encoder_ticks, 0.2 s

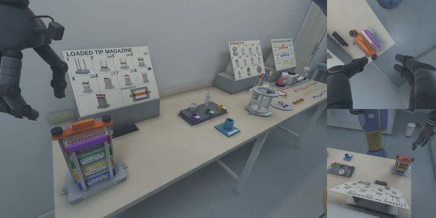R joints 130 -10 -122 65 -71 51 51, 822 224 369, 1 0 -100, -37 93 0, 71, tips 0 -47 176, 15 46 178, -15 46 178. Torso joints 603. Base. Camera 433 357 542, 44 -74 -50, -85 -53 4
3529,1930,659,2791,1237,2633,2630,71,0,-47,176,15,46,178,-15,46,178,603,0,0,2048

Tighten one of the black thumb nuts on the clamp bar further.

3531,1928,658,2788,1234,2638,2627,80,0,-52,176,15,50,178,-15,51,178,603,0,0,2048
